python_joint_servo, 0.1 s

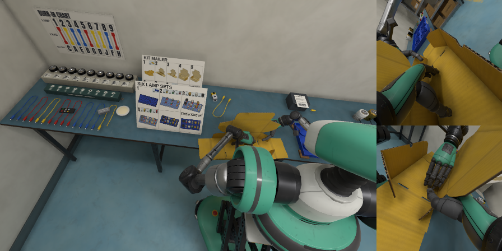R joints 44 25 -48 72 84 -72 -72, 482 -53 825, -2 9 -100, -10 99 9, 61, tips 73 71 89, 24 141 100, 5 154 102, -18 147 95, -40 123 85. L joints 10 32 -30 111 52 -64 -55, 396 78 815, 23 1 -97, -12 99 -2, 96, tips 14 11 122, 21 -104 125, 4 -107 125, -12 -107 122, -28 -105 102. Torso joints 314. Base. Camera -171 385 1746, 58 4 -82, 13 -99 5
right.servo_j([0.768, 0.432, -0.844, 1.252, 1.473, -1.265, -1.256])
right.gripper.move(0.061)
right.move_thumb(0.073, 0.071, 0.089)
right.move_index(0.024, 0.141, 0.100)
right.move_middle(0.005, 0.154, 0.102)
right.move_ring(-0.018, 0.147, 0.095)
right.move_little(-0.040, 0.123, 0.085)
left.servo_j([0.167, 0.562, -0.525, 1.936, 0.913, -1.112, -0.956])
left.gripper.move(0.096)
left.move_thumb(0.014, 0.011, 0.122)
left.move_index(0.021, -0.104, 0.125)
left.move_middle(0.004, -0.107, 0.125)
left.move_ring(-0.012, -0.107, 0.122)
left.move_little(-0.028, -0.105, 0.102)
torso.move(0.314)
base.move(0.000, 0.000, 0.000)

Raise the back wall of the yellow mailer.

right.servo_j([0.745, 0.465, -0.839, 1.301, 1.464, -1.251, -1.235])
right.move_index(0.026, 0.143, 0.096)
right.move_middle(0.006, 0.153, 0.102)
left.servo_j([0.174, 0.549, -0.548, 1.908, 0.897, -1.112, -0.969])
left.gripper.move(0.087)
left.move_thumb(0.019, 0.009, 0.122)
left.move_index(0.023, -0.092, 0.128)
left.move_ring(-0.012, -0.106, 0.122)
